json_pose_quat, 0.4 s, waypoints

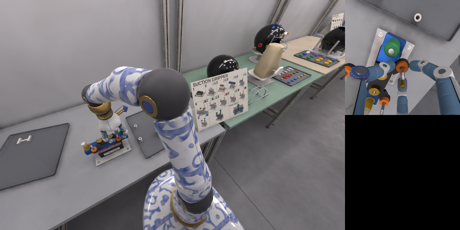R 447 167 130, 0 0 -100, -100 9 0, 29, tips 0 -23 147, 19 11 146, -20 11 146. Base. Head -30 47. Camera 9 111 657, 59 -34 -73, -50 -87 0
{"arm": {"position": [0.447, 0.167, 0.130], "rotation": [0.001, 0.676, -0.737, -0.002], "gripper": 0.029, "thumb": [0.000, -0.023, 0.147], "index": [0.019, 0.011, 0.146], "middle": [-0.020, 0.011, 0.146]}, "base": [0.000, 0.000, 0.000], "head": [-0.524, 0.819]}

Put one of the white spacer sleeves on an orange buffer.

{"arm": {"position": [0.448, 0.163, 0.166], "index": [0.020, 0.011, 0.147]}}
